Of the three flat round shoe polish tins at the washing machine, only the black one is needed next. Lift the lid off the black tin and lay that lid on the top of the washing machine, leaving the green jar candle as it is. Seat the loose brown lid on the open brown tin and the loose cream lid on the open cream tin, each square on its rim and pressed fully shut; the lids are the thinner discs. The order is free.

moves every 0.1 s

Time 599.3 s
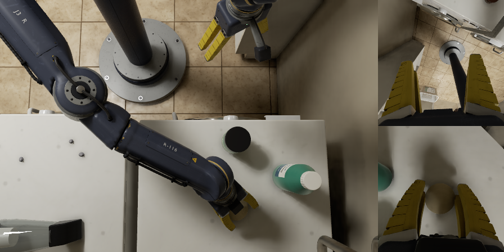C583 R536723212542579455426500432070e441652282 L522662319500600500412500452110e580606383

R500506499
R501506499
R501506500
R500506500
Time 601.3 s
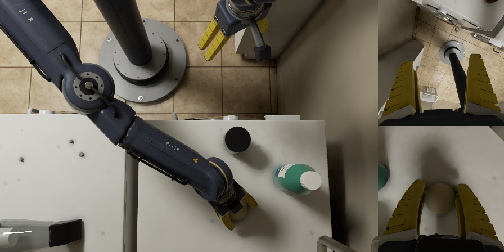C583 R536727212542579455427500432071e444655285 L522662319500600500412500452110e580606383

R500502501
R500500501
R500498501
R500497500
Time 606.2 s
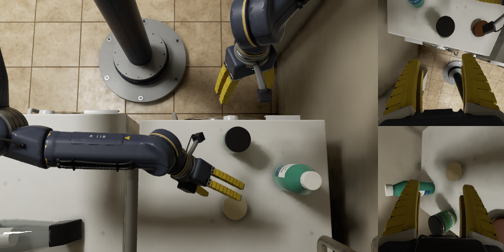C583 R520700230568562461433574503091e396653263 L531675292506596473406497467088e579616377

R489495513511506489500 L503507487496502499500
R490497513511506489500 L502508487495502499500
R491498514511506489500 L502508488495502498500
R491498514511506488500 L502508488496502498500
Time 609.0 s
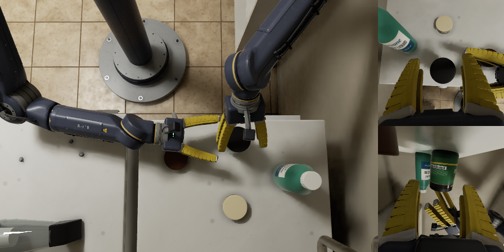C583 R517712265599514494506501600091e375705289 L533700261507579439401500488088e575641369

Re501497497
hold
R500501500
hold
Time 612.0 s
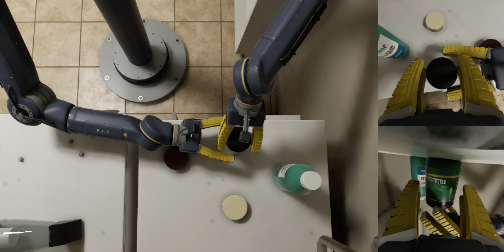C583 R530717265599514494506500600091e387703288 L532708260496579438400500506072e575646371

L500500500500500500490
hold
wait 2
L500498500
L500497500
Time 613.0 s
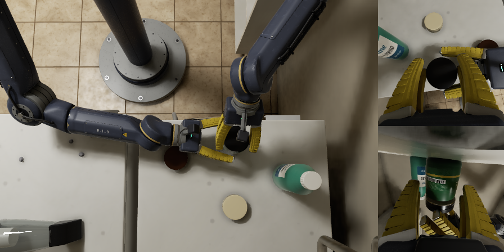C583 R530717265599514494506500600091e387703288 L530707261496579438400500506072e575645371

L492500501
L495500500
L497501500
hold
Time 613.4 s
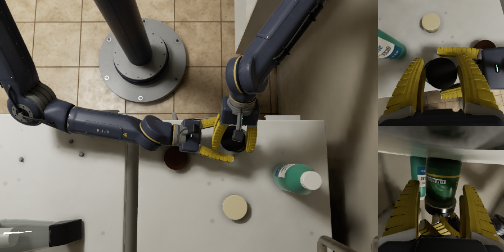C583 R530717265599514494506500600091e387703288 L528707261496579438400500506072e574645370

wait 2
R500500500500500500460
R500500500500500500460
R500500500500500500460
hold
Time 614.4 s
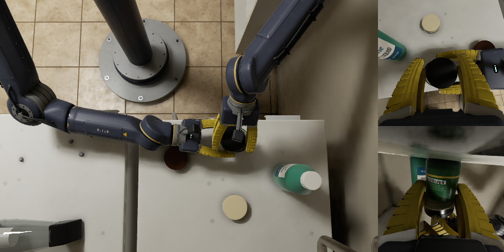C583 R529717265599514494506500600065e387703288 L528706260496578438400500506072e574645370

R500498499500500500490
R501499499500501500490
R501499499500501500490
R500499499500500500490
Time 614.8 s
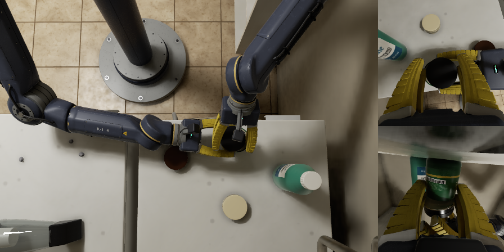C583 R529717265599514494506500600065e387704288 L528706260496578438400500506072e574645370

hold
hold
hold
R501499499500500500490
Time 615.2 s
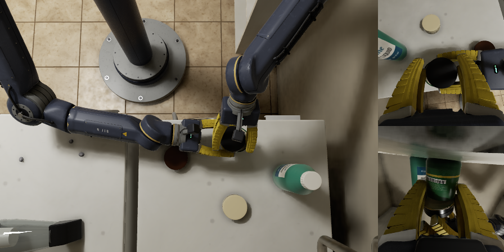C583 R529717265599514494506500600064e387703288 L528706260496578438400500506072e574645370

R501499499500500500490
R501499499500500500490
hold
hold
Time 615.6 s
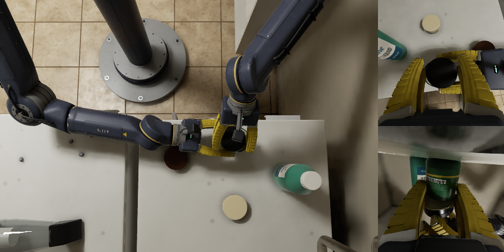C583 R529717265599514494506500600063e387703288 L528706260496578438400500506072e574645370

R501499499500500500523
hold
hold
hold
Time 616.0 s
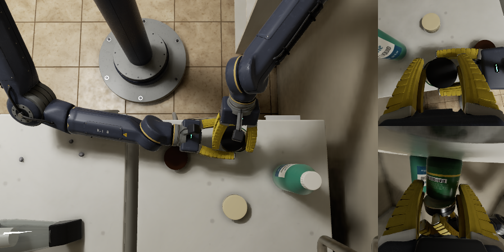C583 R530716265599514494506500600081e387703287 L528707261496579439400500506072e574645370

hold
hold
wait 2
L501500500
L502499500
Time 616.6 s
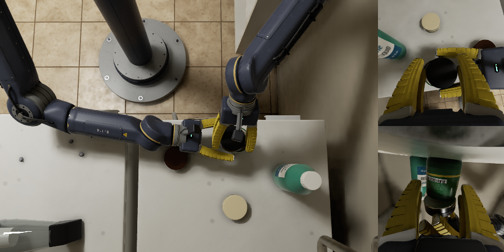C583 R530717265599514494506500600084e387703287 L528707261496579439400500506072e574645370

L503499500
L504499500
R501500501 L503501500
R502500501 L502502500
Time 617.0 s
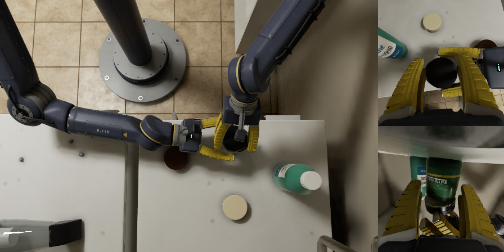C583 R530717265599514494506500600084e387703287 L529707261496579438400500506072e575645370

L501503500
R502500500 L500504500
hold
L499502500
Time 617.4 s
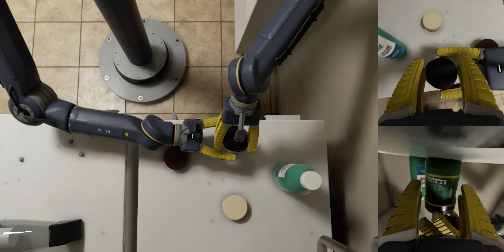C583 R531717265599514494506500600084e388703288 L529708261496579439400500506072e575646370

hold
hold
hold
R501500500 L500501500
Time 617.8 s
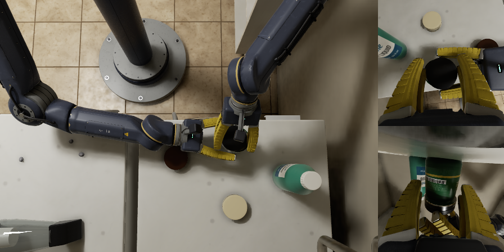C583 R531717265599514494506500600084e388703288 L529708261496579439400500506072e574646370

R501499500 L500502500
hold
hold
hold
R500500500500500500460
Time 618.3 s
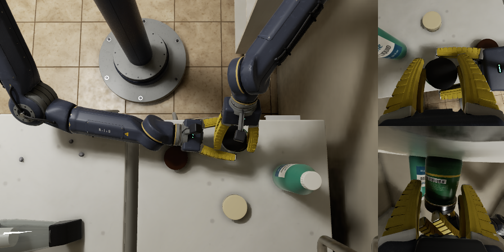C583 R531716265599514494506500600084e388703288 L529708261496579439400500506072e574646370

R500500500500500500460
R500500500500500500460
hold
R500500500500500500460
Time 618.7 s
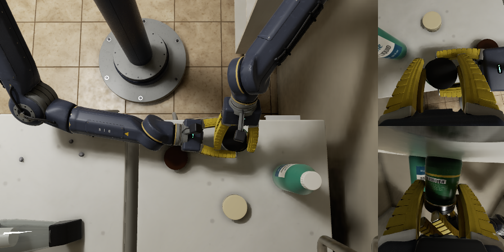C583 R531716265599514494506500600070e388703288 L529708261496579438400500506072e574646370

R500500500500500500490
R500500500500500500490
R500500500500500500490
hold
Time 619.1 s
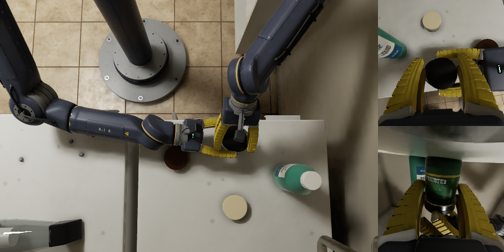C583 R531716265599514494506500600070e388703288 L529708261496579438400500506072e574646370

hold
hold
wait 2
L500501500
L500499500
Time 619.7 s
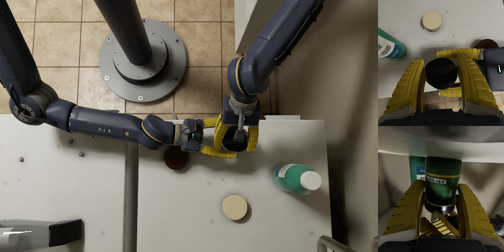C583 R531716265599514494506500600070e388703288 L529708261496579438400500506072e574646370

L500498500
L500496500
L500495499
L500495499
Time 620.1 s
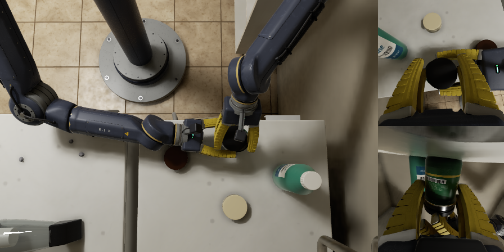C583 R531716265599514494506500600070e388703288 L529707261496579438400500506072e575645370

L500496500
L500497500
hold
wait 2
L500499500
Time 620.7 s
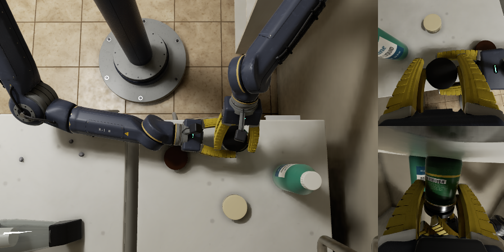C583 R531716265599514494506500600070e388703288 L529706261496579438400500506072e575644370

L500497499
L501494499
L503492500
L505490501
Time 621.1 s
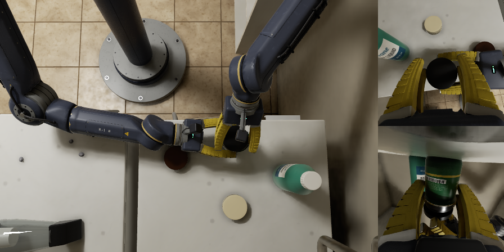C583 R531716265599514494506500600070e388703288 L530703260496579438400500506072e575643370

L508488501
L512487500
L516488500
L521491500
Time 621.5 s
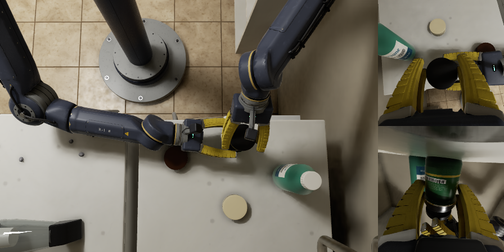C583 R531716265599514494506500600070e388703288 L535698261496579438400500506072e577639372

L525495500
L528497500
L530499500
L531502500
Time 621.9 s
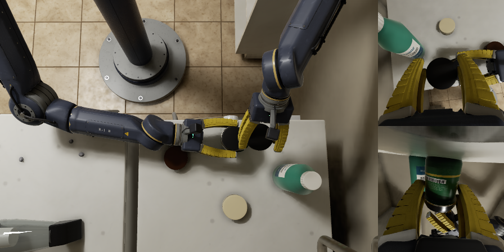C583 R531716265599514494506500600070e388703288 L545697261496579439400500506072e579638377

L531506499
L529511500
L527514500
L524519501e501500503
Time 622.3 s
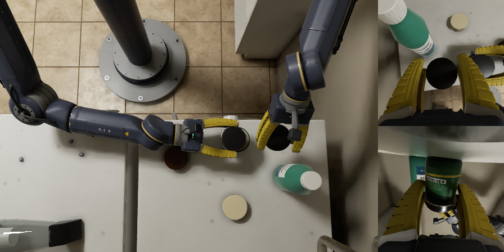C583 R531716265599514494506500600070e388703288 L559701261496579439400500506072e581640380

L520524501e500493498
L515527500e498496495
L510530499e496503493
L506529499e496509494
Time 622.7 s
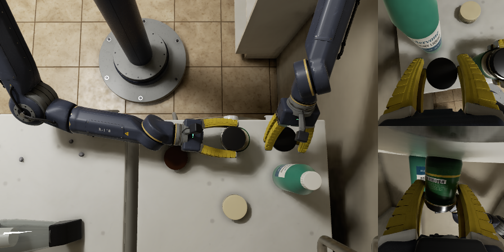C583 R531716265599514494506500600070e388703288 L566712261496579439400500506072e580639378

L502526499e496512495
L500524500
L500522500
L500517501
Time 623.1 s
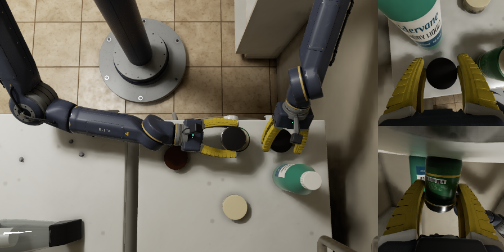C583 R531716265599514494506500600070e388703288 L567723261496579438400500506072e578644377

L500514501
L500511500
L501510499
L501507499
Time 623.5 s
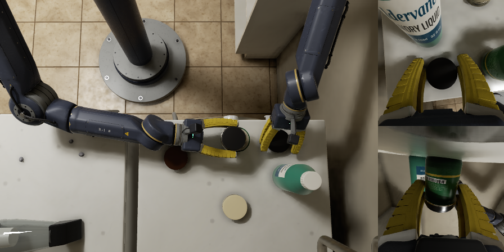C583 R531716265599514494506500600070e388703288 L567728261496579438400500506072e577648376

L500504500
L499502500
hold
hold
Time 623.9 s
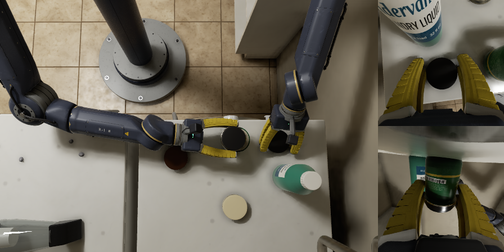C583 R531716265599514494506500600070e388703288 L567730261496579438400500506072e577648376

hold
R501499499
hold
R502498500
R503499500 L500501500
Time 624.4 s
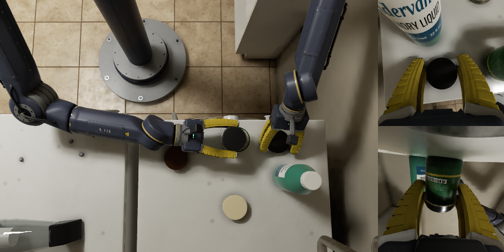C583 R531716265599514494506500600070e389703288 L567730261496579438400500506072e577648376

R503500500
R502501500
R501502500
R501503500
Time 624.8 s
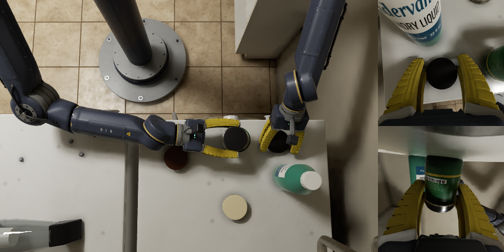C583 R532716265599514494506500600070e390703288 L567730261496579438400500506072e577648376

hold
hold
R500502500500500500522 L500501500500500500519
L500500500
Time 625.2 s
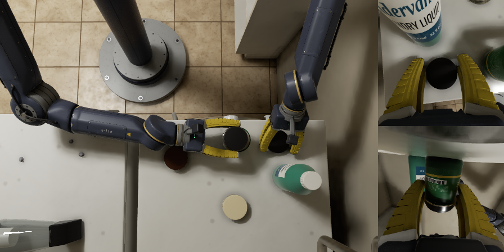C583 R532716265599514494506500600070e390702288 L567730261496579438400500506072e577648376

hold
hold
hold
hold
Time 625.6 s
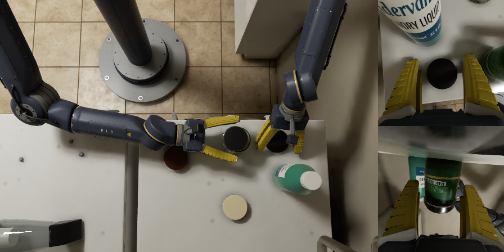C583 R532717265599514494506500600093e390703288 L567730261496579438400500506093e577648376

hold
hold
R496498500500500500518 L500496500500500500517
R492495500 L500491501
R486490500 L500484503
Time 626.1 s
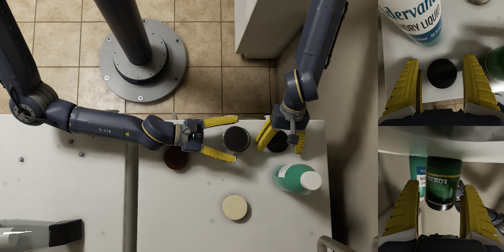C583 R530716265599514494506500600093e388703288 L567728261496579438400500506093e577647376

R482485501 L500478505
R478480501 L500471506
R477474502 L499465506
R477470503 L496462506
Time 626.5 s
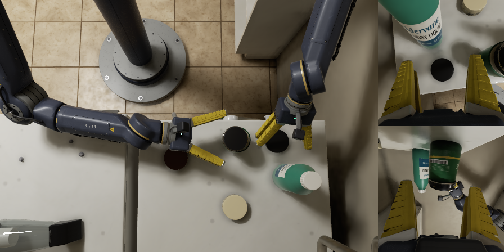C583 R521707265599514494506500600110e379705289 L566716263497579438400500506110e580640380

R479466503 L494461506
R481465502 L494461506
R484465501 L494463505
R486466500 L493464503
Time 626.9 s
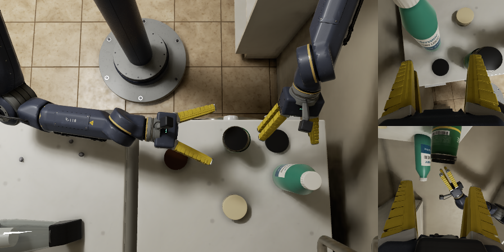C583 R513693266599514494506500600110e372704287 L564699266497579438400500506110e583630384

R489468501 L492466502
R492471501 L493471502
R494475501 L495477501
R496481501 L497484500
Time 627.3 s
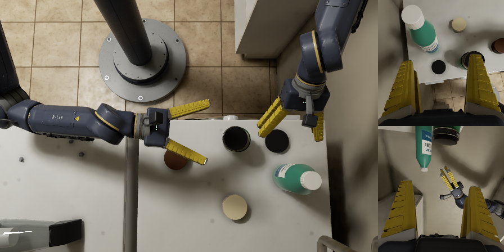C583 R509680266599514494506500600110e370700284 L561686267497579438400500506110e583623385

R498488501 L498489500
R500495501
L500499500
R500500500
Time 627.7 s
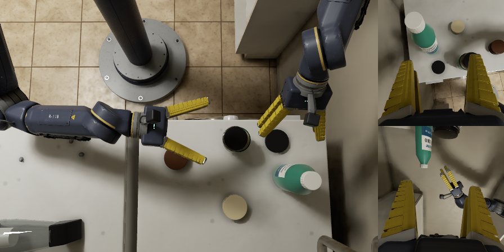C583 R508677267599514494506500600110e370699284 L560683267496579438400500506110e583621385

hold
hold
hold
hold
